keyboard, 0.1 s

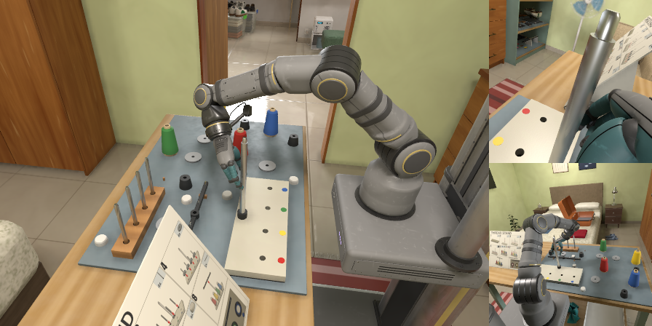R 7 501 617, 48 87 -8, -16 0 -99, 26, tips 13 13 105, 13 66 105, 5 36 62. Base. Camera 662, 2 59 81, 100 -3 0

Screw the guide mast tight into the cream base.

> f20
